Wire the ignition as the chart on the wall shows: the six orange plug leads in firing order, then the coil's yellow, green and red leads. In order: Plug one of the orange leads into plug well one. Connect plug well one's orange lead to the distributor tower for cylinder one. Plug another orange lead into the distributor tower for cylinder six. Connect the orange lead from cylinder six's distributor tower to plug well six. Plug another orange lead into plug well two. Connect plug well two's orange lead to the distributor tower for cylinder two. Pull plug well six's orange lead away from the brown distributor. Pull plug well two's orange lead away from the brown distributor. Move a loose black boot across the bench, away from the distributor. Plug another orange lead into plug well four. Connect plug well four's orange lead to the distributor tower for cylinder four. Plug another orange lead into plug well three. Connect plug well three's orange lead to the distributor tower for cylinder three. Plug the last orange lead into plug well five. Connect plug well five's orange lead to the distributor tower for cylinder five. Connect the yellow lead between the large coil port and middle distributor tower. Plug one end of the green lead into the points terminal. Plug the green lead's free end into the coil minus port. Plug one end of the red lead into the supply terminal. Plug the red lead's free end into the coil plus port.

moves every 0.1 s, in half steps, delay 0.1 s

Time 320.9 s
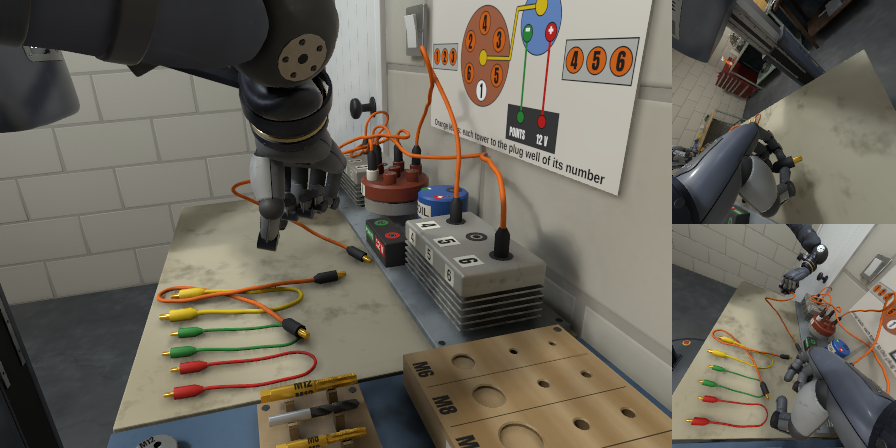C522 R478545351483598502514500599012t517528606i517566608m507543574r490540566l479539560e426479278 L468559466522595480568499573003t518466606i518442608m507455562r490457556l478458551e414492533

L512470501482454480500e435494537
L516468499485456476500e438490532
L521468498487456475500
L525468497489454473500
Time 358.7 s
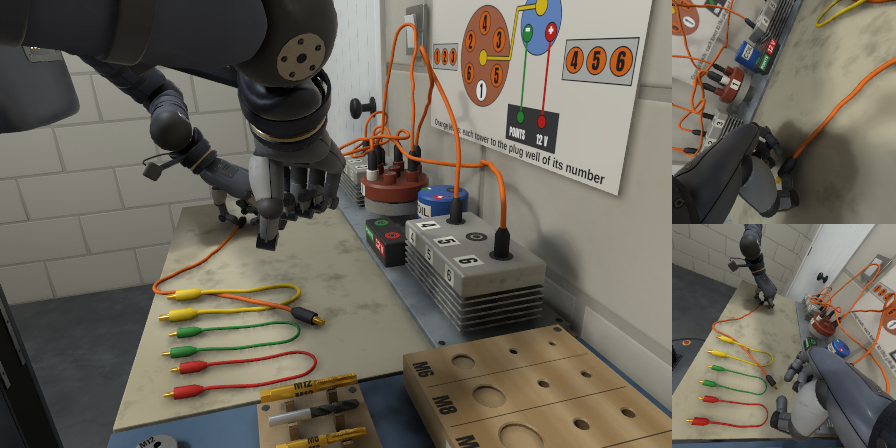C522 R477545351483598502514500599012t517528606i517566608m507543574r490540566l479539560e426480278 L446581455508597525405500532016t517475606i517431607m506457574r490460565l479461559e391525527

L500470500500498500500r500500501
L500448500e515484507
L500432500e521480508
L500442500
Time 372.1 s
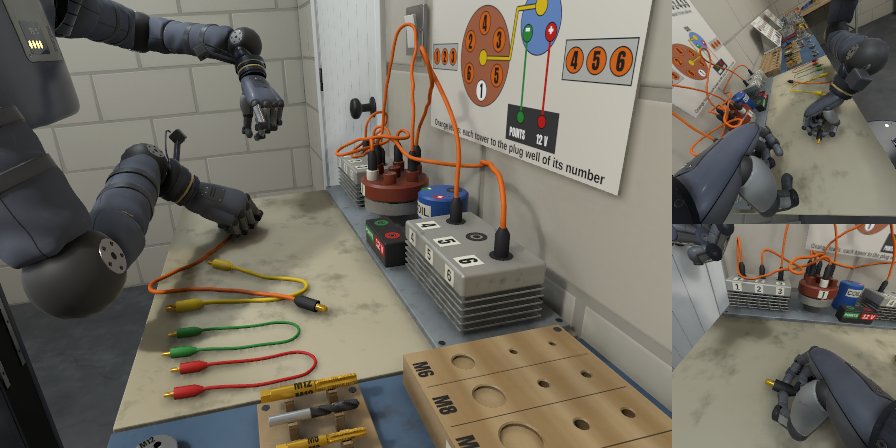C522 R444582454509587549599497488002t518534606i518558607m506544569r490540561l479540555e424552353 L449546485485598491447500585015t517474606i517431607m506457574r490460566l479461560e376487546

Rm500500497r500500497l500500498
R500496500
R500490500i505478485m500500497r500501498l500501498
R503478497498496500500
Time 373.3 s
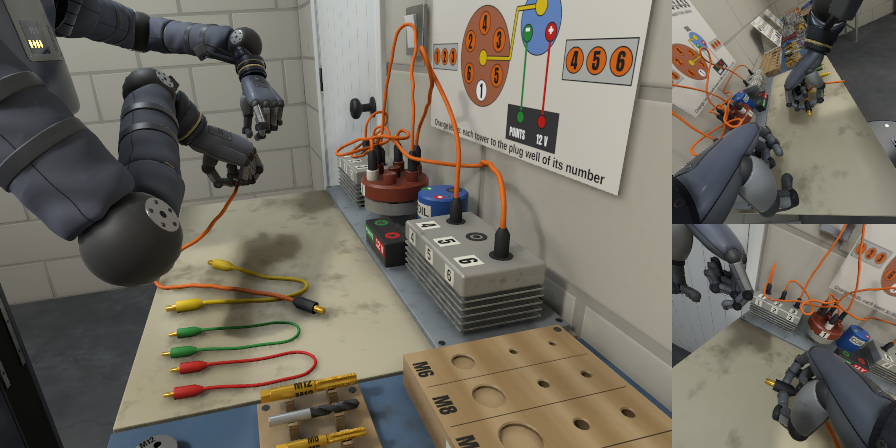C522 R448555442494597523595499530002t518535606i518558608m506545563r490543556l478542551e445540351 L450546485485598491447500585015t517474606i517431607m506457574r490460566l479461560e376487546

R531446441473456490500e562444460
R537454434474456488500
R540458429475456484500
R540460427477454483500
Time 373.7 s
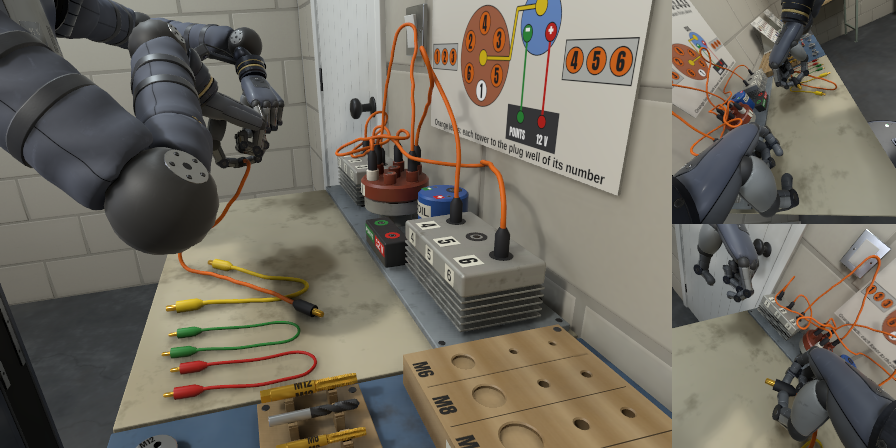C522 R456545428499600502580500560002t518535606i518558608m506545563r490543556l478542551e457528340 L450546485485598491447500585015t517474606i517431607m506457574r490460566l479461560e376487546

R541462425477454481500
R548464426480456479500
R560468431482456478500
R561476433485454474500
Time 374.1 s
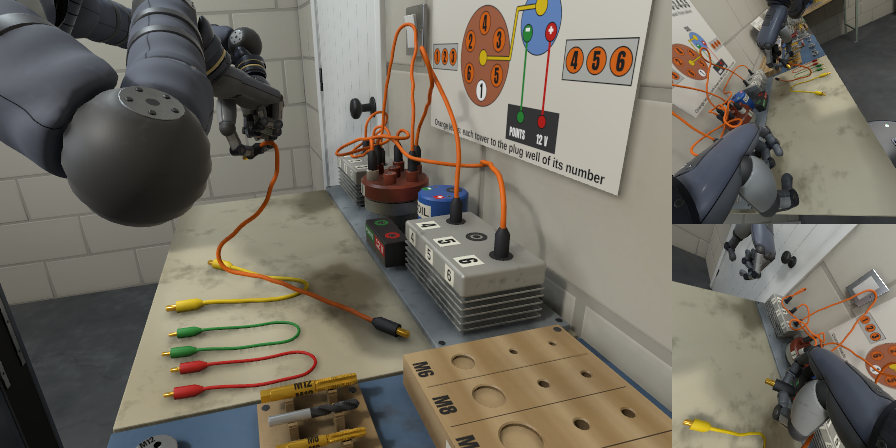C522 R467537411517598489555500583002t518535606i518558608m506545563r490543556l478542551e459514320 L450546485485598491447500585015t517474606i517431607m506457574r490460566l479461560e376487546

R557488432485454474500
R557496434487456473500
R560502437492456472500
R564508438494454472500e442446416
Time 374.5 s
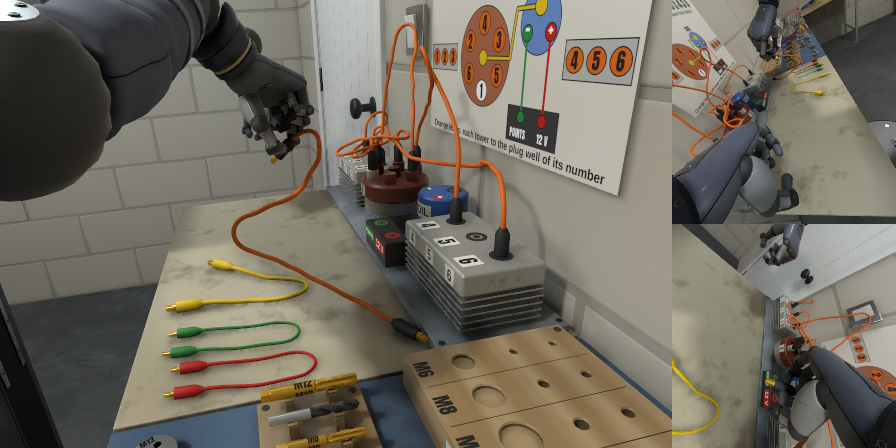C522 R479535399537592489528500596002t518535606i518558608m506545563r490543556l478542551e454505305 L450546485485598491447500585015t517474606i517431607m506457574r490460566l479461560e376487546

R569508437496454471500
R572508440498458469500
R573510444500460469500
R579510454502468470500
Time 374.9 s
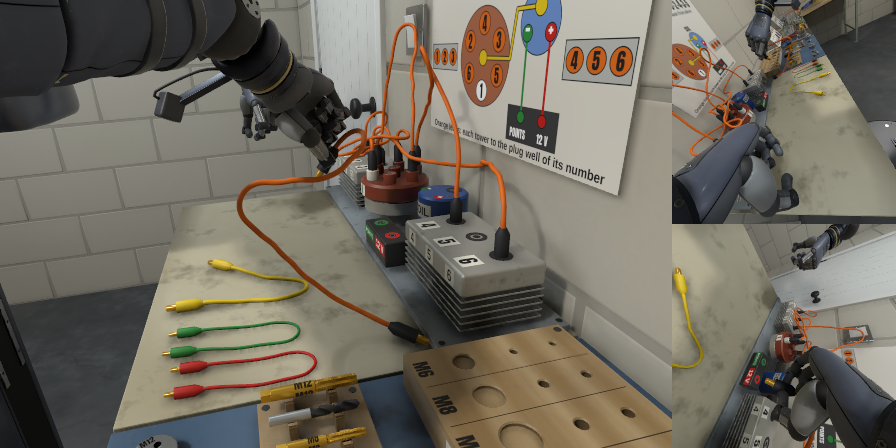C522 R497537385560580504492500600002t518535606i518558608m506545563r490543556l478542551e439493287 L449546485485598491447500585015t517474606i517431607m506457574r490460566l479461560e376487546

R588510463504476470500
R592512473505484468500
R594514481507492469500
R590520489506496471500
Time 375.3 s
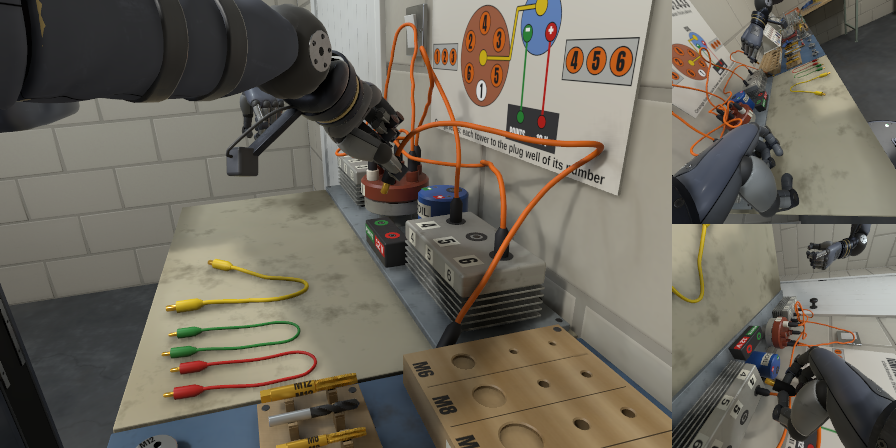C522 R517539379575564515480499598002t518535606i518558608m506545563r490543556l478542551e439493287 L450546485485598491447500585015t517474606i517431607m506457574r490460566l479461560e376487546

R586522492504498470500
R573526491503500474500
R559530492502500480500
R540536496503500486500
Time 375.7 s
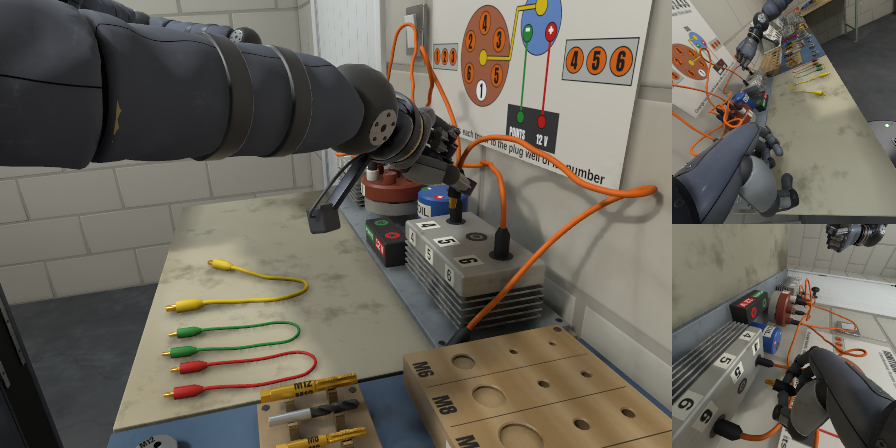C522 R533543377584551518480500598002t518535606i518558608m506545563r490543556l478542551e443498291 L450546485485598491447500585015t517474606i517431607m506457574r490460566l479461560e376487546

R523540499502498492500
R508528500
R502510500498500498500
hold
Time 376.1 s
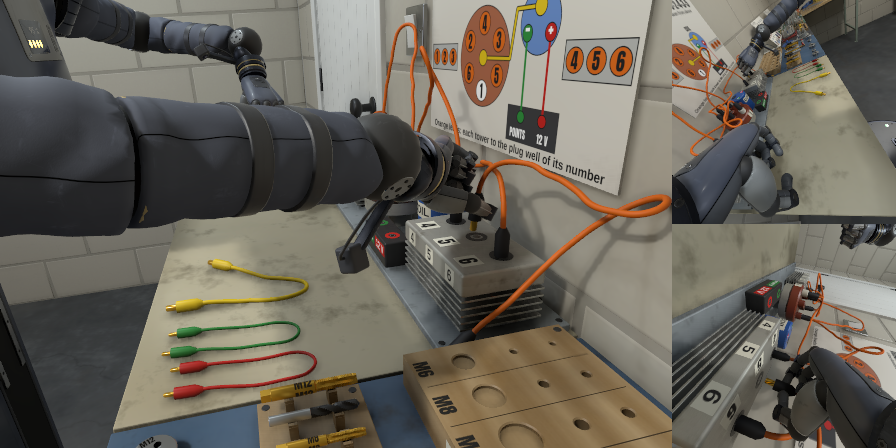C522 R537550377587546519479500598002t518535606i518558608m506545563r490543556l478542551e443507295 L450546485485598491447500585015t517474606i517431607m506457574r490460566l479461560e376487546

hold
R502506502
R505512503
R506514501
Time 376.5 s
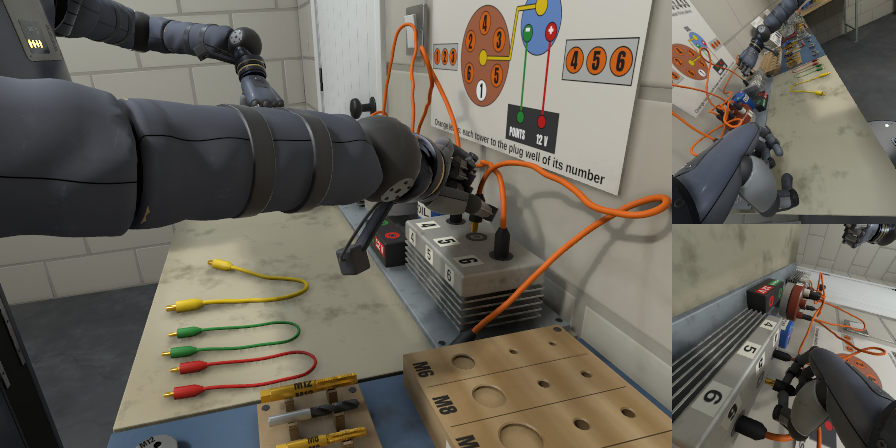C522 R538551377587546518479500598002t518535606i518558608m506545563r490543556l478542551e443508296 L449546485485598491447500585015t517474606i517431607m506457574r490460566l479461560e376487546

R502510498
R500510500
R498512500
hold
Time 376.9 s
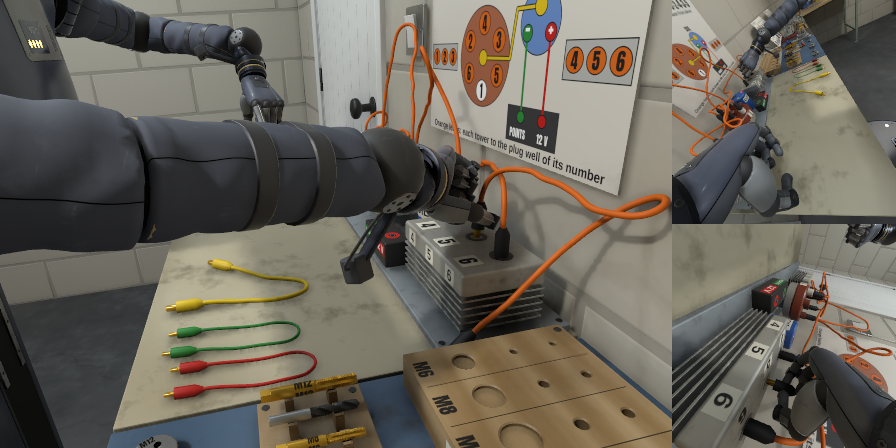C522 R538553377587546518479500598002t518535606i518558608m506545563r490543556l478542551e443511297 L449546485485598491447500585015t517474606i517431607m506457574r490460566l479461560e376487546

hold
hold
R500508500
R498510500
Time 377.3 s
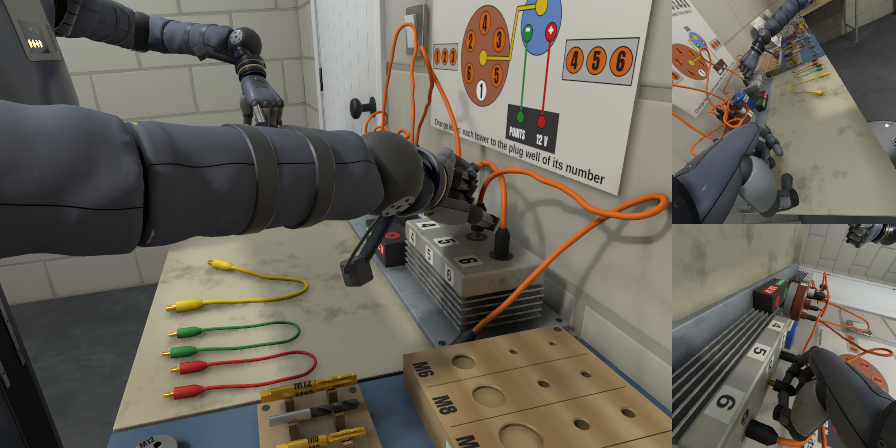C522 R538554377587546518479500598002t517535606i518558608m506545563r490543556l478542551e443511297 L449546485485598491447500585015t517474606i517431607m506457574r490460566l479461560e376487546

R497512497
R495512495
R499512494
R502514492
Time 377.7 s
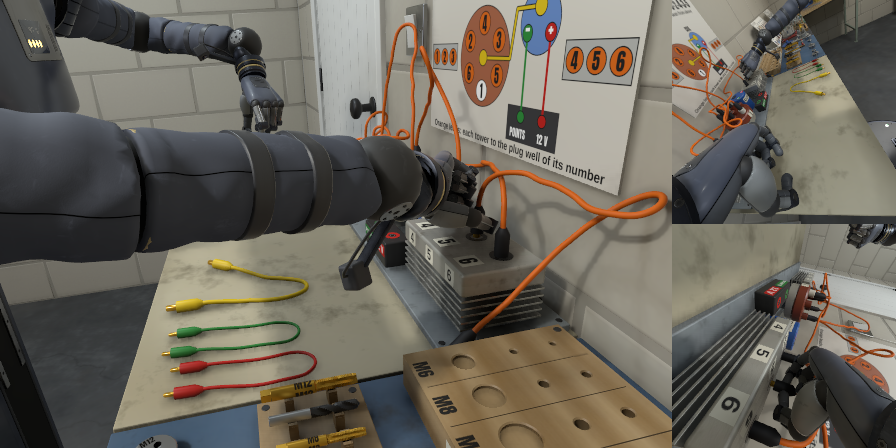C522 R538554377587545518479500598002t517535606i518558608m506545563r490543556l478542551e442512297 L449546485485598491447500585015t517474606i517431607m506457574r490460566l479461560e376487546

R503514495
R505516497
R502518498
R500520498
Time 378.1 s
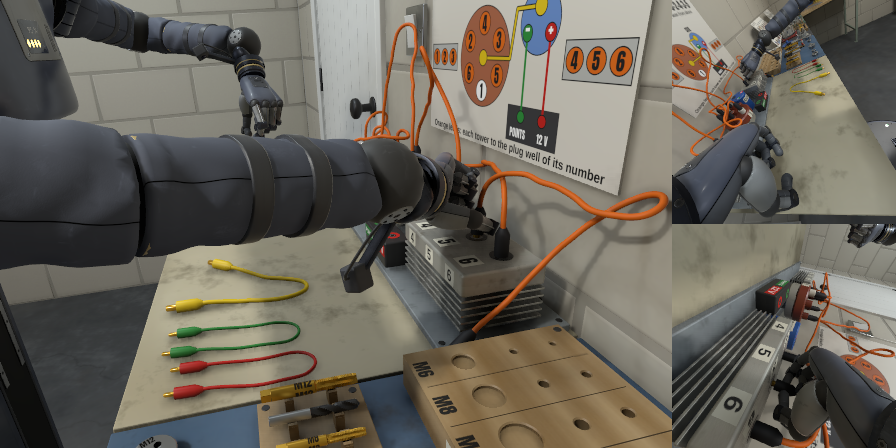C522 R538555377587545519479500598001t517535605i518558608m506545563r490543556l478542551e442513298 L449546485485598491447500585015t517474606i517431607m506457574r490460566l479461560e376487546

R499522496
R497522493
R502522492
R504518491
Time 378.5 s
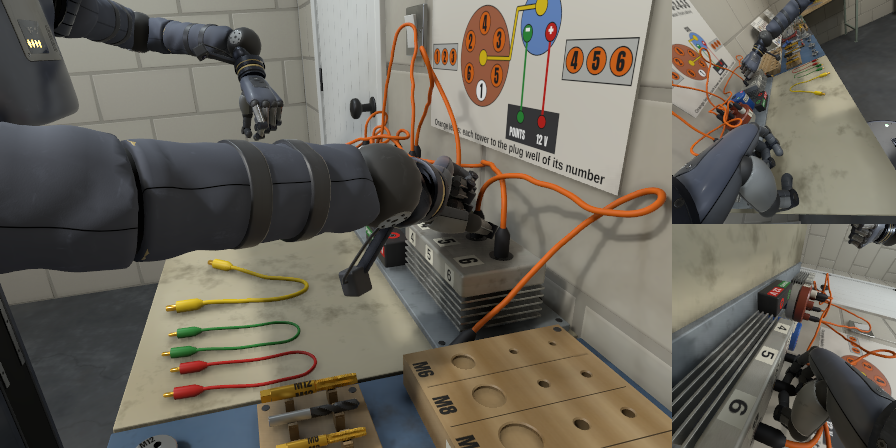C522 R538556377587545519479500598001t517535605i518558608m506545563r490543556l478542551e441514298 L449546485485598490447500585015t517474606i517431607m506457574r490460566l479461560e376487546

R504516493
R503516495
hold
Rt504520488i505478484
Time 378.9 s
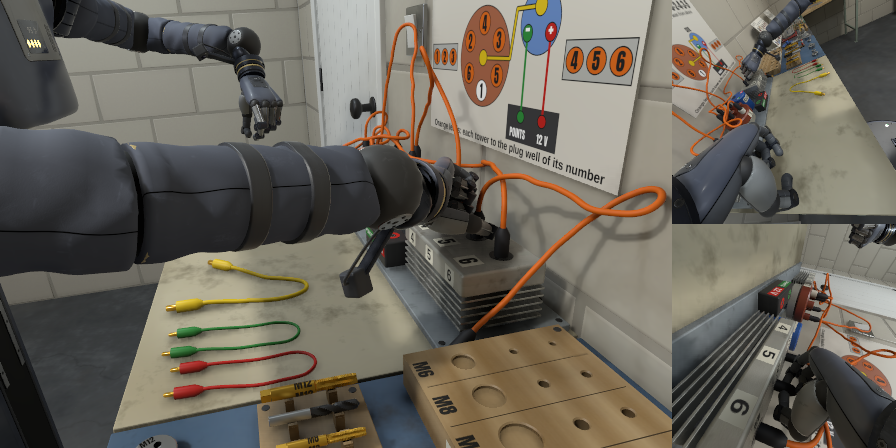C522 R538556377587545519479500598001t517535605i518558608m506545563r490543556l478542551e441514298 L449546485485598490447500585015t517474606i517431607m506457574r490460566l479461560e376487546

hold
hold
R503506495t502511495i503487493e503492497
R503498495t499500500i500499500e506486493
R503496495t500499500i500501500e501490494
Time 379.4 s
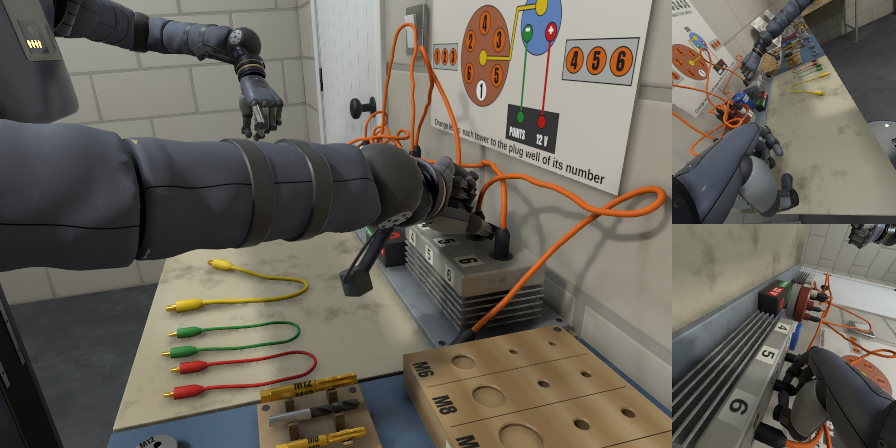C522 R538556377587546519479500598003t518534606i518559608m506545563r490543556l478542551e442512298 L449546485485598491447500585015t517474606i517431607m506457574r490460566l479461560e376487546

R501496494t500497501i500502500e499494496
R489486494t500496501i500502500e495484487
R473474492t499494501i499505499m500499503r500499502l500499501e489470473
R459462489t499496500i499505499m500499506r500497503l500499503e485454464
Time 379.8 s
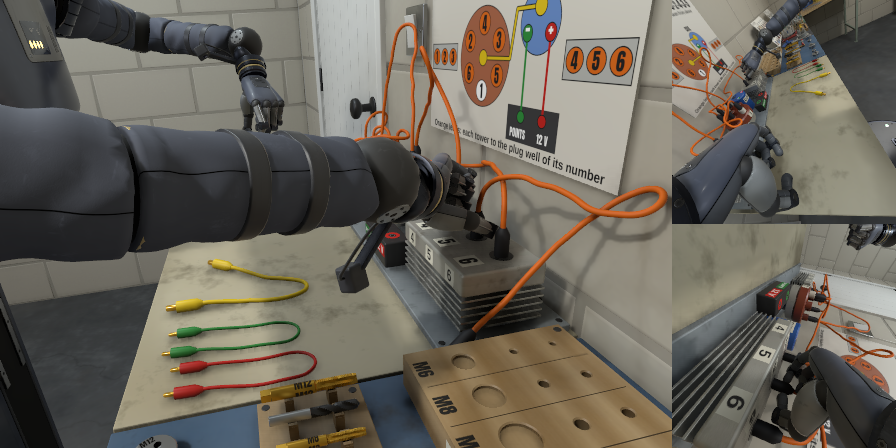C522 R536553376587546518479500598009t517530607i518564608m506544564r490543556l478541551e441509294 L450546485485598491447500585015t517474606i517431607m506457574r490460566l479461560e376487546

R449456489i500503499m500500506r500498506l500499503e482442459
R443448488m500500506r500499504l501498506e481428457
R443448490t501500500i500499500m500500505l500500503e480424461
R462466494m500500504r500500502l500500503e485452476 L500500500
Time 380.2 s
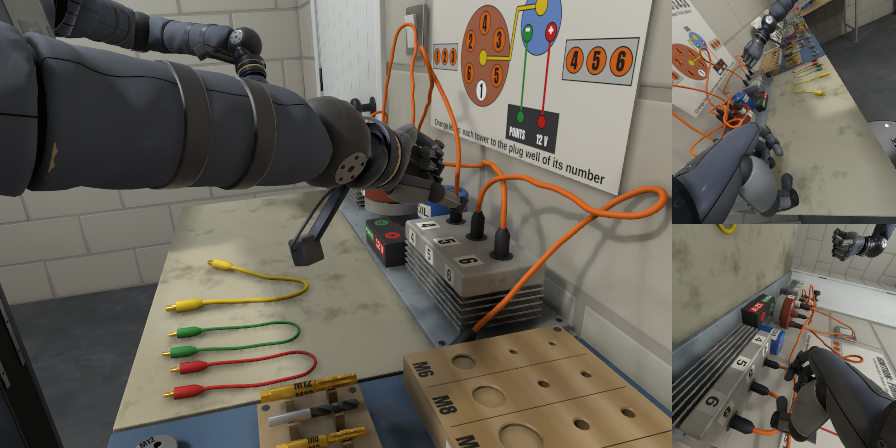C522 R524542373587546518479501598012t517528606i518566607m506544572r490540562l478539557e437494285 L450546485485598491447500585015t517474606i517431607m506457574r490460566l479461560e376487546

R486488499502500500500r500500502e495484493
Rr500500502
Rm500500501r500500502l501500501
Rr500500502
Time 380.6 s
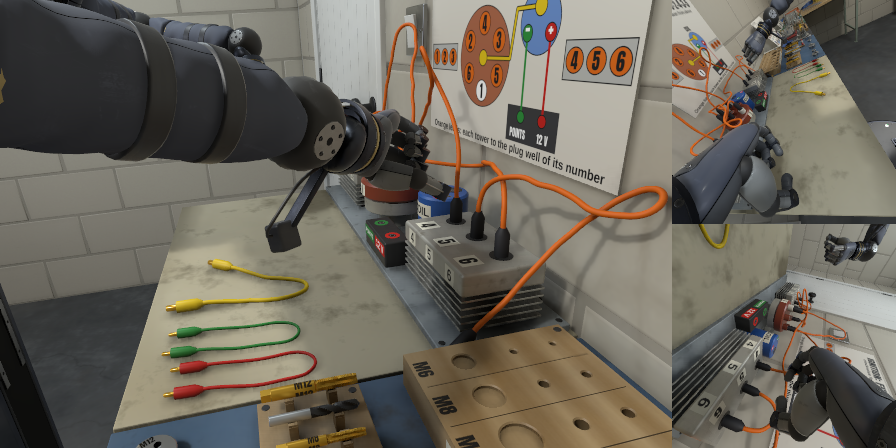C522 R522541373587546518480500598012t518528606i517566608m506544574r490540564l478540558e436492284 L450546485485598491447500585015t517474606i517431607m506457574r490460566l479461560e376487546

Rr500500502
R501502496500500502500t500502499i500498499r500500501l500499501
R506502489501496506500t500505498i501496498m500500498r500500499l500500499e496506499
R509498488504494509500t500502500i500498500m499500500r499500500l500499500e494510499
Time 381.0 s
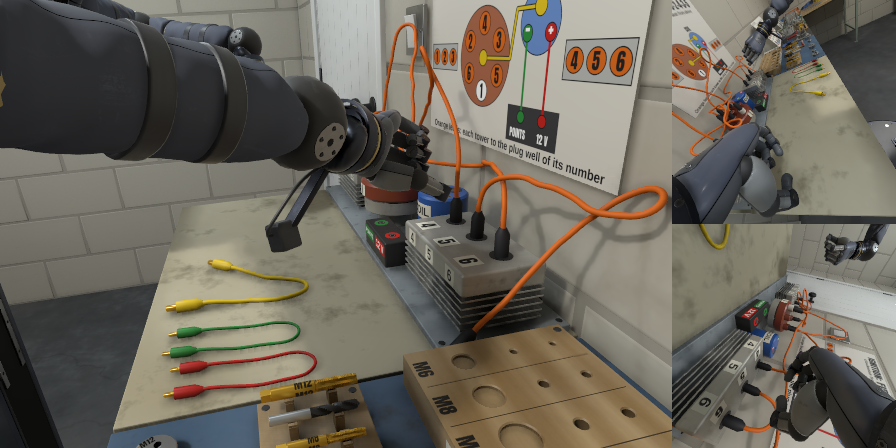C522 R523541372586547519479499598009t518530605i518564607m506544574r490540566l479539559e436492284 L449546485485598491447500585015t517474606i517431607m506457574r490460566l479461560e376487546

R507496487506492509500t500504499i500497499m500500498r500500498l500500499e492512498
R507498487507492508500t500498501i500501501m500500501r500500501l500500501e494514501
R507498487507492508500e497516503
R507498487504494509500e497516503
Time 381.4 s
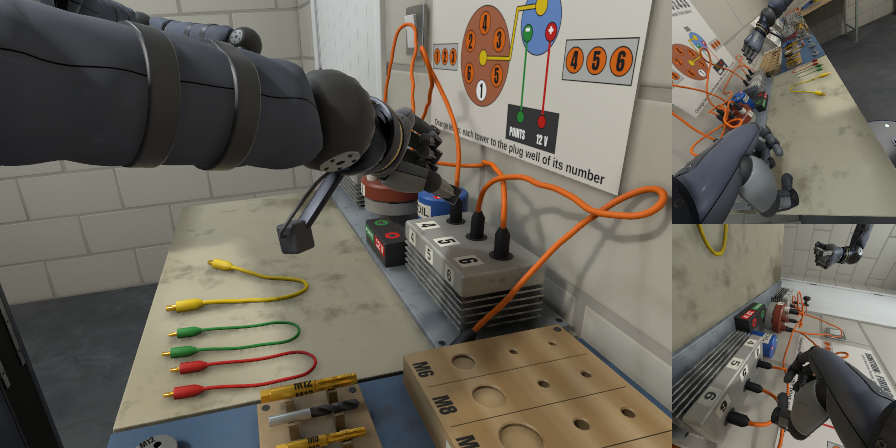C522 R524541370582551525474494596007t518531606i518563607m506543573r490540565l478539559e435494284 L450546485485598491447500585015t517474606i517431607m506457574r490460566l479461560e376487546

R513498478507490514500e501518506
R520500465514482521500e510520512
R526500454517478526500
R528500453517476526500
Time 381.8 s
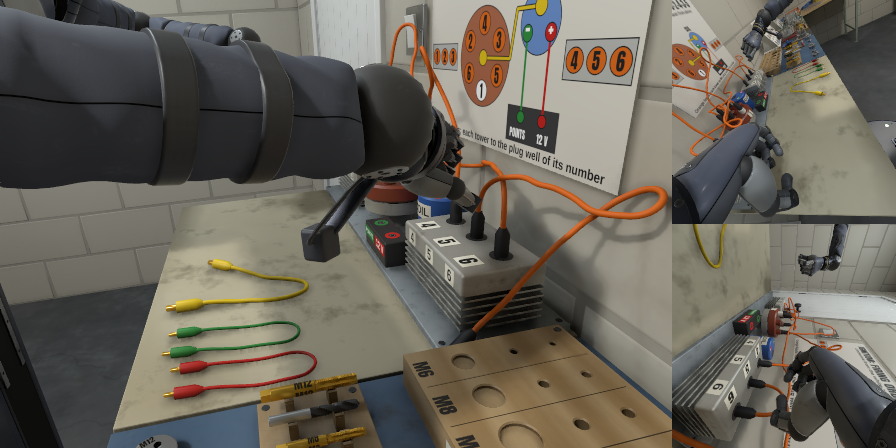C522 R527541363569560540464480591010t518529606i518564608m506544574r490540566l478539560e436499287 L449546485485598491447500585015t517474606i517431607m506457574r490460566l479461560e376487546

R530504457514478521500e537532539
R529514461511482517500e539536545
R530526464508488512500e539536549
R532534466505494507500
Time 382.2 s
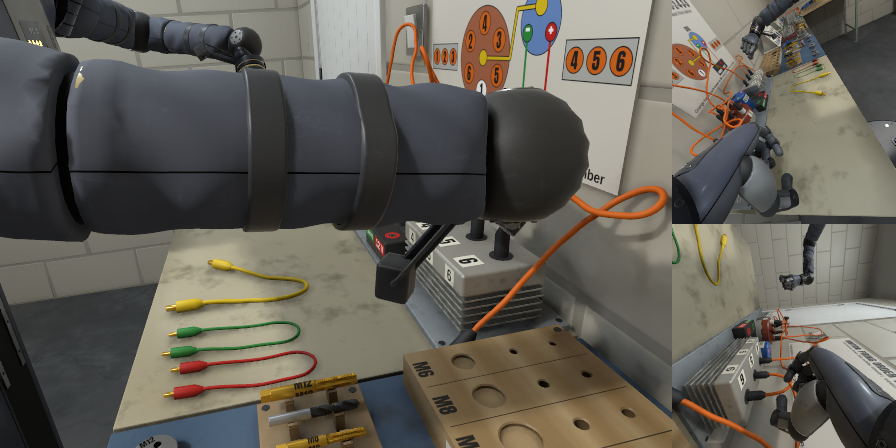C522 R533543354555563555455467583010t518529606i518564608m506544574r490540566l478539560e445506296 L450546485485598491447500585015t517474606i517431607m506457574r490460566l479461560e376487546

R534542466501496504500
R538546467
R527536479
R512516492
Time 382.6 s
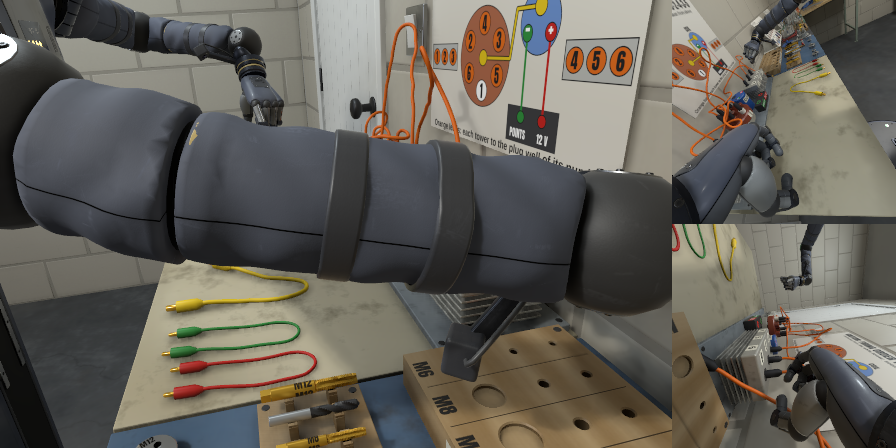C522 R540552348552563557454465582010t518529606i518564608m506544574r490540566l478539560e454509308 L450546485485598491447500585015t517474606i517431607m506457574r490460566l479461560e376487546

hold
hold
hold
hold
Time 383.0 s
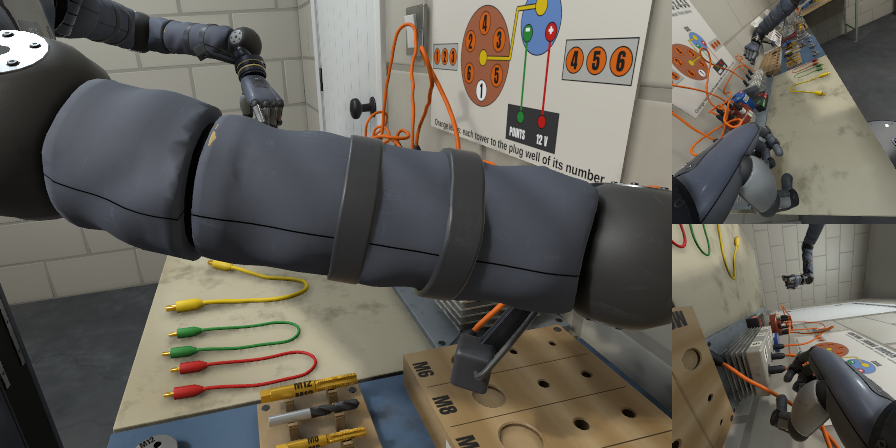C522 R540552348553564556454465582010t518529606i518564608m506544574r490540566l478539560e454509308 L449546485485598491447500585015t517474606i517431607m506457574r490460566l479461560e376487546

R514510511
R526520520
R528520522
R521514519
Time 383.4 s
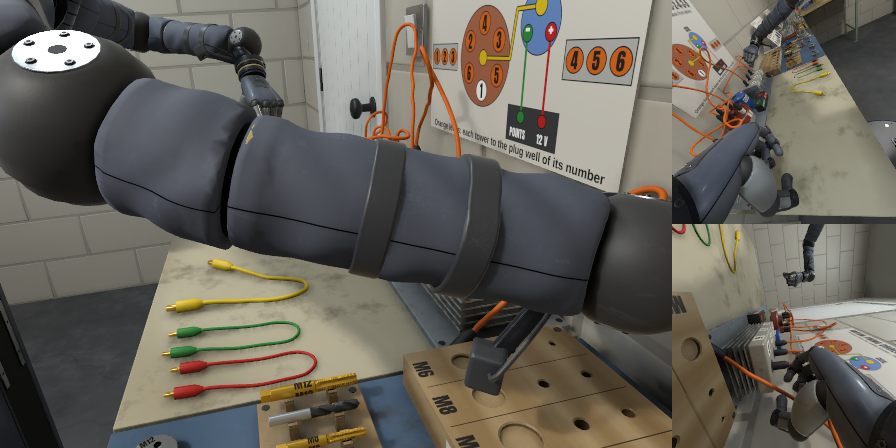C522 R544556351553564556454465582010t518529606i518564608m506544574r490540566l478539560e460509317 L450546485485598491447500585015t517474606i517431607m506457574r490460566l479461560e376487546

R510506510
hold
hold
hold
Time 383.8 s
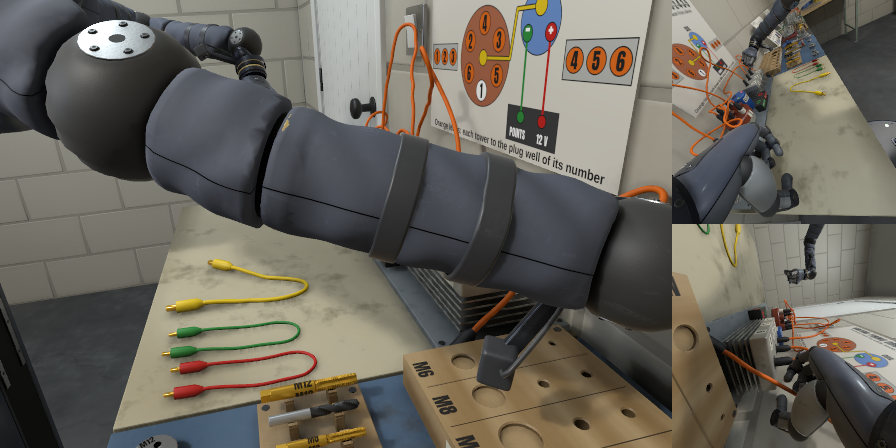C522 R546556352553564556454465582010t518529606i518564608m506544574r490540566l478539560e463508321 L449546485485598491447500585015t517474606i517431607m506457574r490460566l479461560e376487546

Rt500504500i500496500
Rt500505500i500495500
Ri500495500
Ri501495500
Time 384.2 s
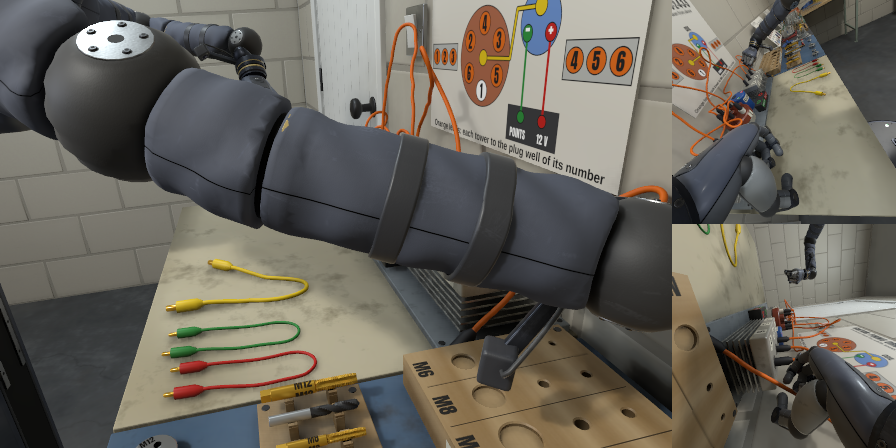C522 R546556353553564556455465582004t518533606i518561608m506544574r490540566l478539560e463508320 L450546485485598491447500585015t517474606i517431607m506457574r490460566l479461560e376487546

Rt500501500i501495500
Rt500502500i501495500
Rt500503500i500495500
Rt500503500i500495500
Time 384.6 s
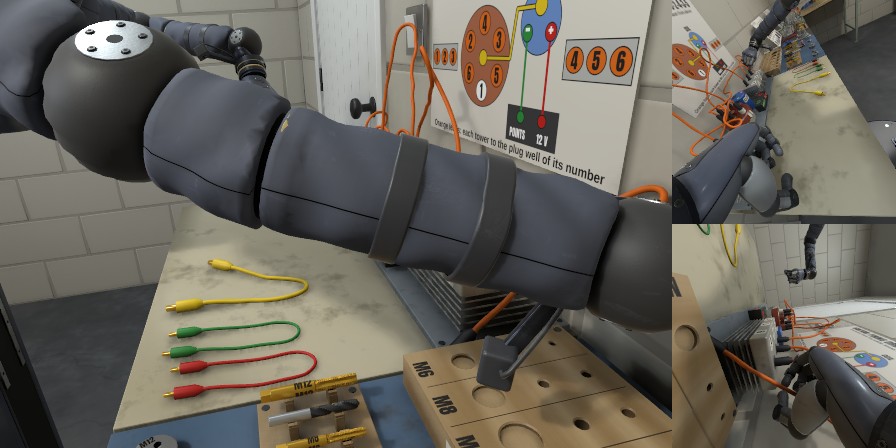C522 R546556352553564556455465582000t518535606i519555608m506544574r490540566l478539560e463508320 L450546485485598491447500585015t517474606i517431607m506457574r490460566l479461560e376487546

Rt500504500i501495499
Ri501494498
Rt500505497i501495497
Rt502514491i503486490m500500498r500500498l501500498
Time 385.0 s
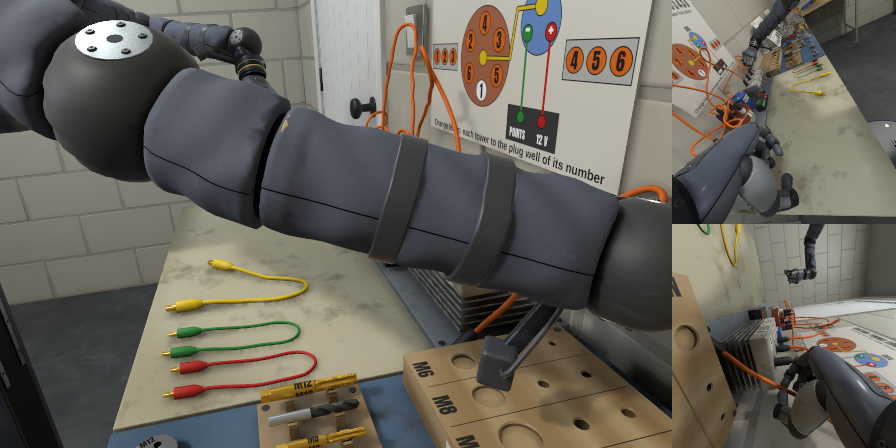C522 R546556352553564556455465582000t518536608i519553609m506544574r490540566l478539560e463508320 L450546485485598491447500585015t517474606i517431607m506457574r490460566l479461560e376487546

Rt503522484i505479483m500500497r500500497
Rt503524483i505478482m500500497r500500497l501500497
R490492498498502500500m500500497r500500497
R479478493496502499500m500500497r500500497l501500498
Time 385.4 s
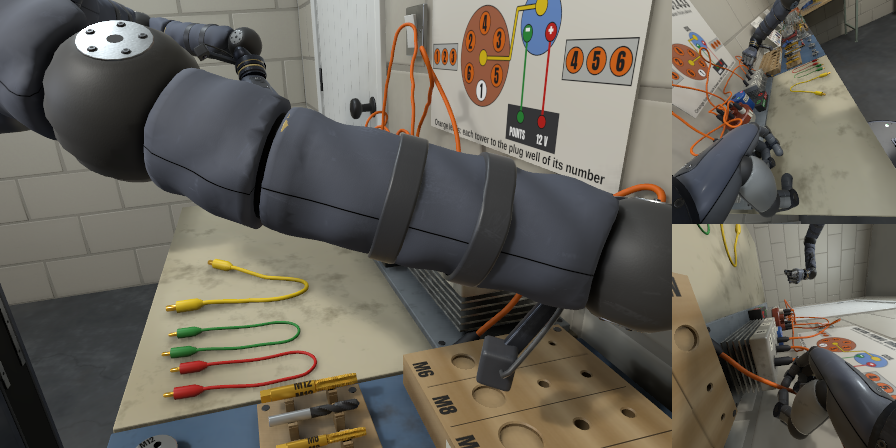C522 R546556353553564556455466582000t518537606i519552608m506544571r490540563l479539557e463508320 L450546485485598491447500585015t517474606i517431607m506457574r490460566l479461560e376487546

R466468489494504499500m500500497r500500497l500500498
R457462489491506496500m500500497r500500497l500500498
R449460491487510495500m500500497l500500498e428476407
R442460494483512494500t503523484m500500497r500501497l500501498e427460411
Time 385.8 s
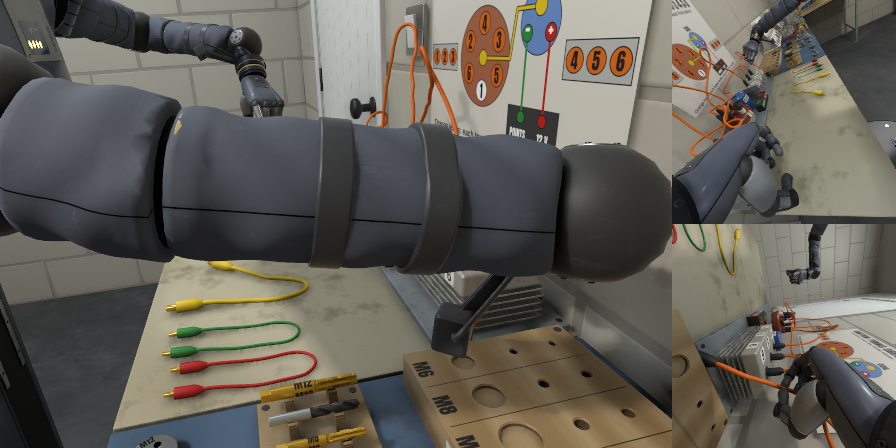C522 R537549350557567547459474587000t518537606i519552608m506544566r490540559l479539554e446507298 L450546485485598491447500585015t517474606i517431607m506457574r490460566l479461560e376487546

R435464496478514495500m500500497l500501498e425448419
R431468498477516495500m500501498e428436427
R427474497475516493500m500501498r500501499l500501499
R427478499473516492500l500501499
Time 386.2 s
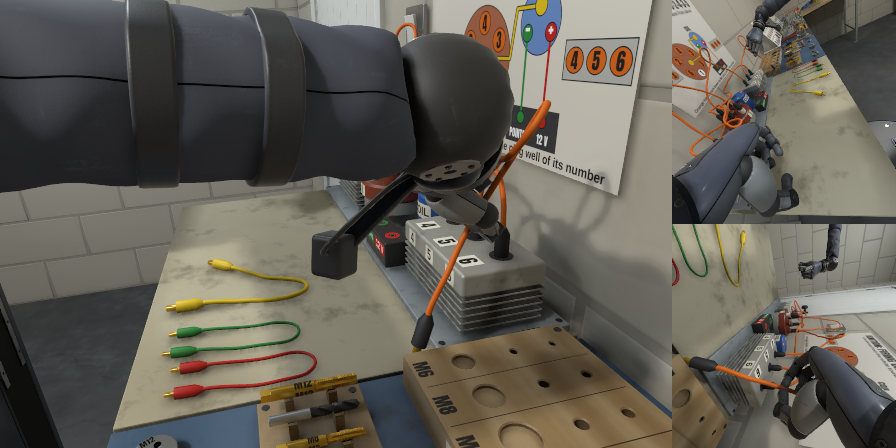C522 R525543348564571530468489594000t518537606i519552608m506544563r490541557l478540552e434498285 L450546485485598491447500585015t517474606i517431607m506457574r490460566l479461560e376487546

R449484501483510494500r499501499l500501499
R479494502495504497500r499501499
R498502502r500502499
hold
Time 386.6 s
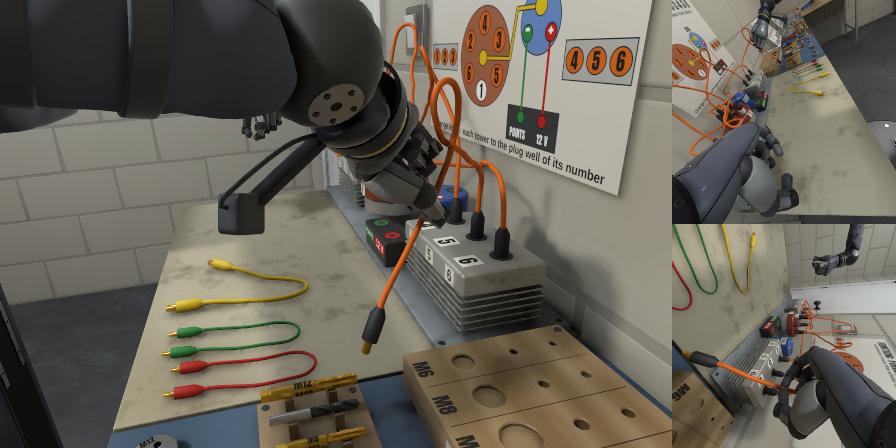C522 R516540348568571518475500597000t518537606i519552608m506545562r490542556l478542551e425487278 L449546485485598491447500585015t517474606i517431607m506457574r490460566l479461560e376487546

hold
hold
hold
R500496502
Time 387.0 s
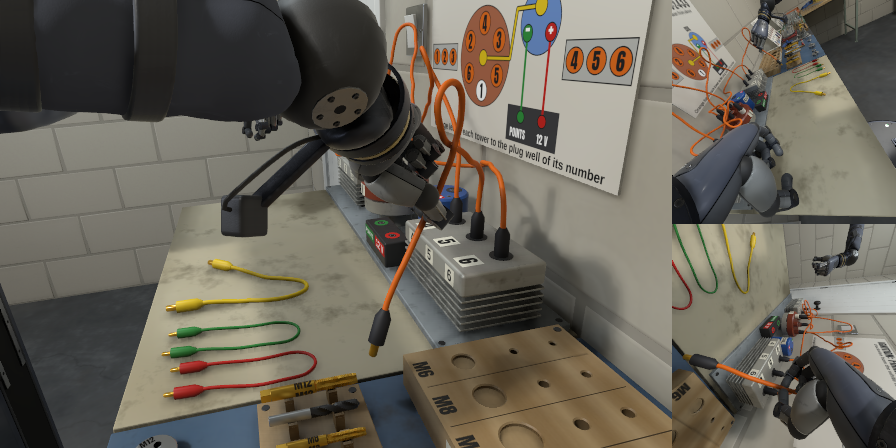C522 R516540348568571518474500597000t518537606i519552608m506545562r490543556l478542551e425487278 L449546485485598491447500585015t517474606i517431607m506457574r490460566l479461560e376487546

hold
hold
hold
hold
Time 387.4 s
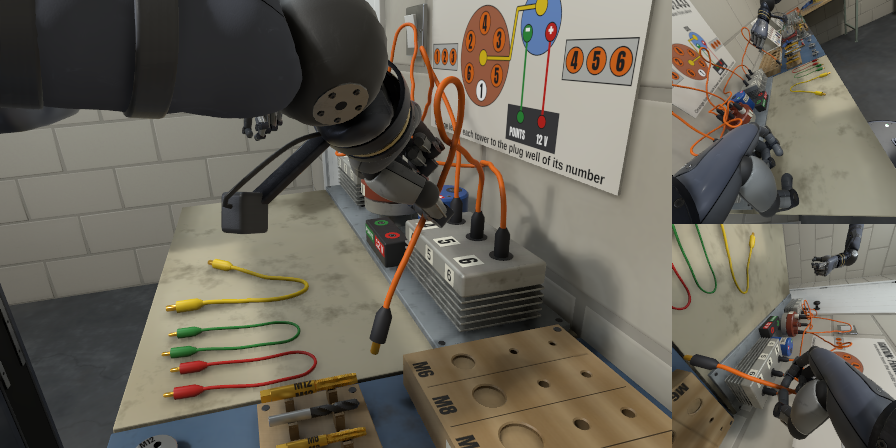C522 R516540348568571518474500597000t518537606i519552608m506545562r490543556l478542551e425487278 L450546485485598491447500585015t517474606i517431607m506457574r490460566l479461560e376487546

R489500543500506500500
R478502585500512500500
R472498604500514500500
R470496604500514500500
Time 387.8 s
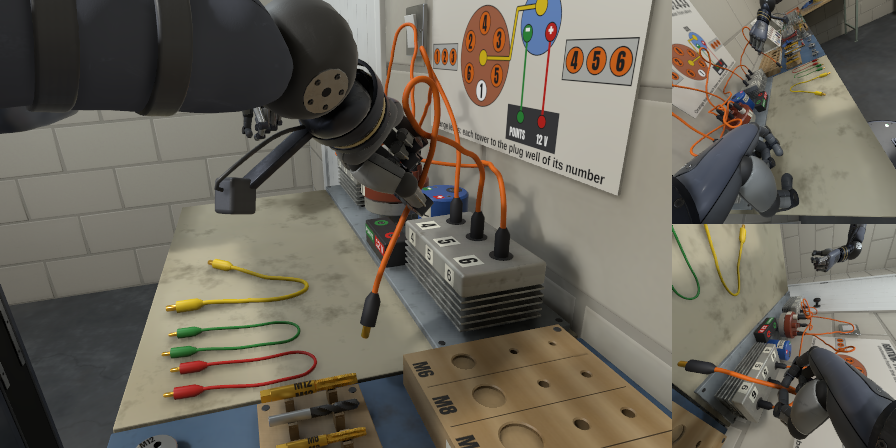C522 R513540362569571513481500598000t518537606i519552608m506545562r490543556l478542551e429490280 L450546485485598491447500585015t517474606i517431607m506457574r490460566l479461560e376487546

R470498604500514500500
R472500602500514500500
R476500601500514500500
R479500600502514500500
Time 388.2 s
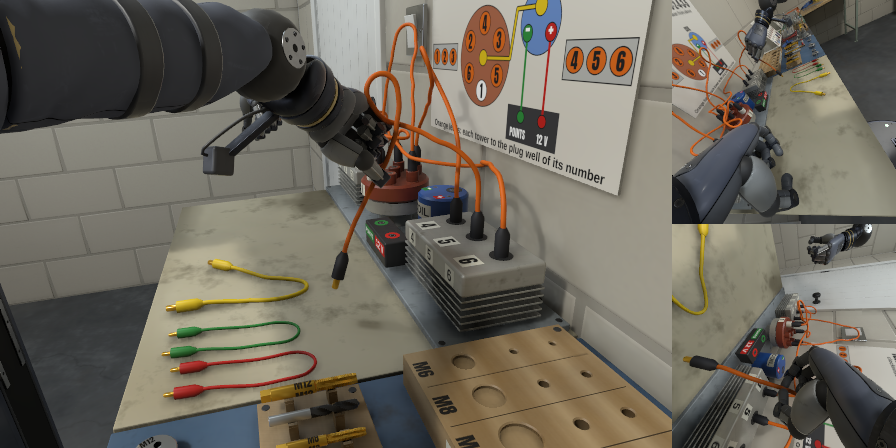C522 R507540384570571506491501600000t518537606i519552608m506545562r490543556l478542551e438500288 L450546485485598491447500585015t517474606i517431607m506457574r490460566l479461560e376487546

R480504596502514500500
R481508588500512498500
R487512579500508498500
R492520568500504500500
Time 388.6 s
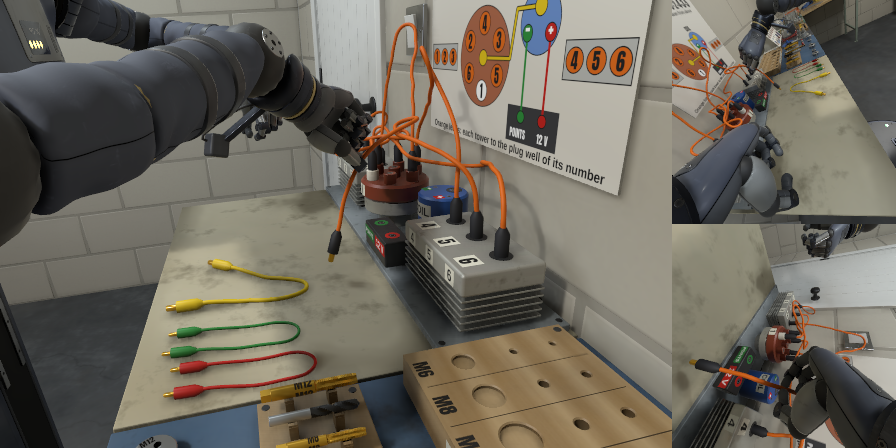C522 R503542403571571501500500600000t518537606i519552608m506545562r490543556l478542551e447515304 L450546485485598491447500585015t517474606i517431607m506457574r490460566l479461560e376487546

R499526555
R501530543
R506532530500500502500
R510534519499502504500
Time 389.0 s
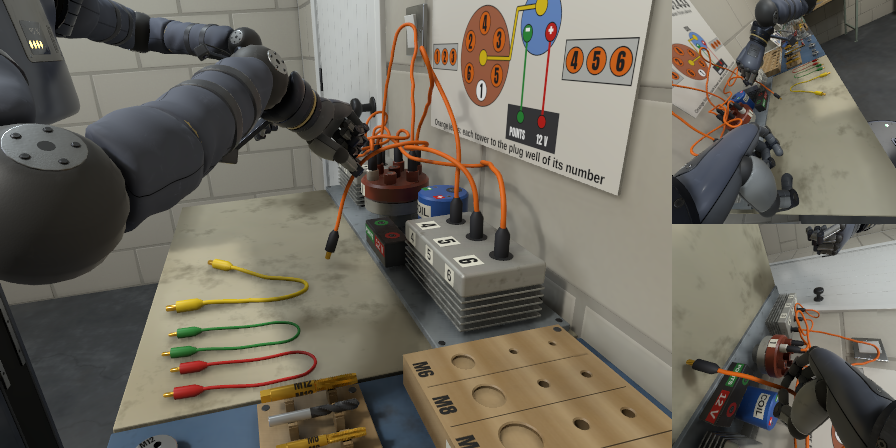C522 R504548413570572499501500600000t518537606i519552608m506545562r490543556l478542551e450522314 L450546485485598491447500585015t517474606i517431607m506457574r490460566l479461560e376487546

R514532509500502510500
R518530504501504516500
R520526500502506519500
R520524500502506519500
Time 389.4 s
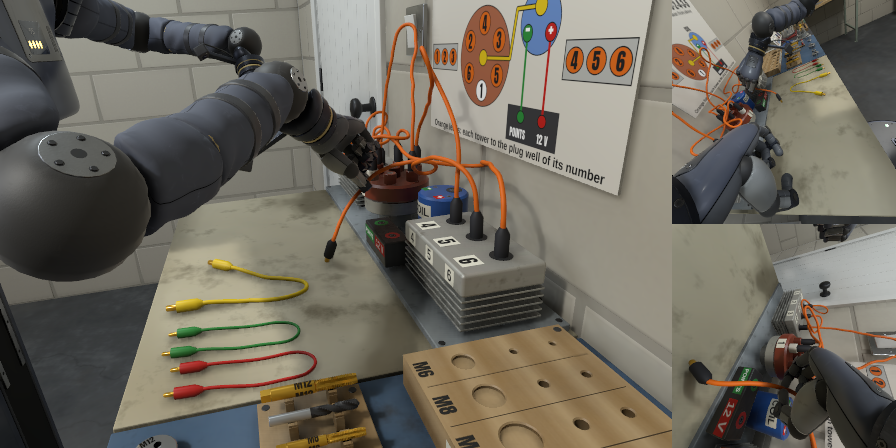C522 R507555415562579498504500600000t518537606i519553608m506545562r490543556l478542551e451522317 L450546485485598491447500585015t517474606i517431607m506457574r490460566l479461560e376487546

R513514499501504513500
hold
R500500500
hold
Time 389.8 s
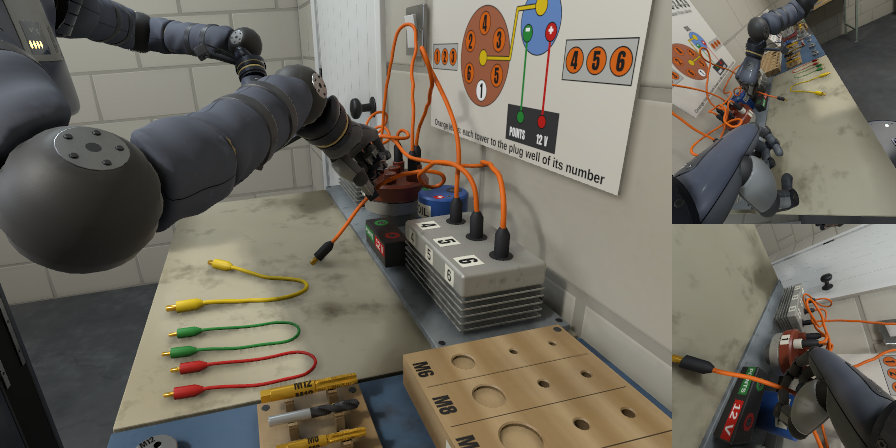C522 R508557414557582497506500600000t518537606i519552608m506545562r490543556l478542551e452522318 L450546485485598491447500585015t517474606i517431607m506457574r490460566l479461560e376487546

hold
Rt502520487i504482486m500500501r500499501l500500501
Rt500508494i501495494m500499505r500498504
Rt500495499i499509499m500501508r500497508l501498505
Rt499491501i498513500m500499509r500499505l501498507
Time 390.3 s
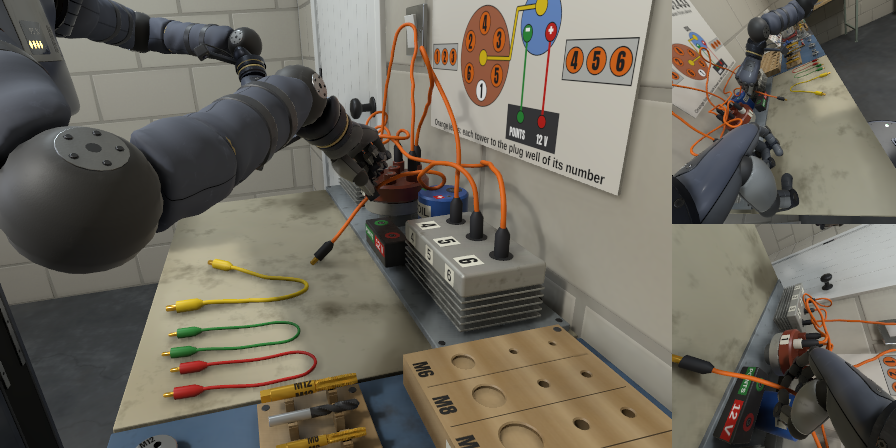C522 R509557415557582497506500600000t518537605i519554607m507544566r490542558l478541552e452522318 L450546485485598491447500585015t517474606i517431607m506457574r490460566l479461560e376487546

Rt499489503i498513502r500500503
Rt500494501i499507501m500499504r500500502l500499504
Ri500501501l500500502
Ri500499500r500500502l500500501
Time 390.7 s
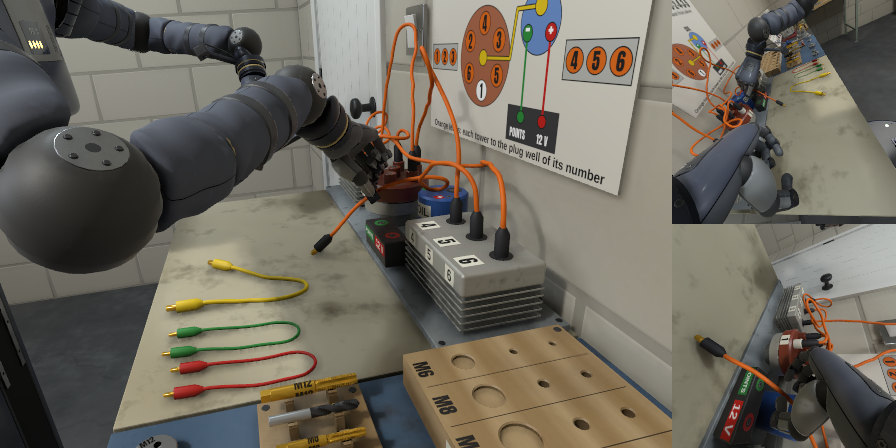C522 R508557415557582497506500600013t517527607i517567608m507543574r490541564l479539559e452522318 L450546485485598491447500585015t517474606i517431607m506457574r490460566l479461560e376487546

R496490499t500501500r500500502
R492476498
R486448499
R477422501
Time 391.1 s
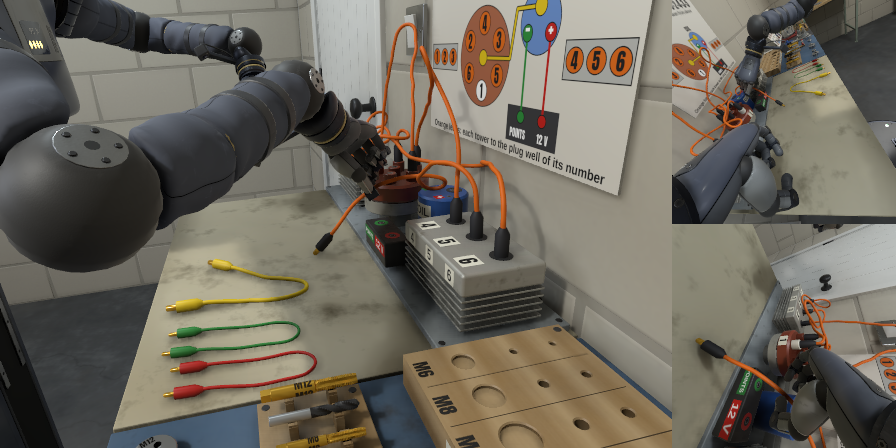C522 R507553414557582497506500600012t518528607i517566608m507543574r490540566l478539560e453520317 L450546485485598491447500585015t517474606i517431607m506457574r490460566l479461560e376487546

R478432499
R488468499498500502500
hold
hold
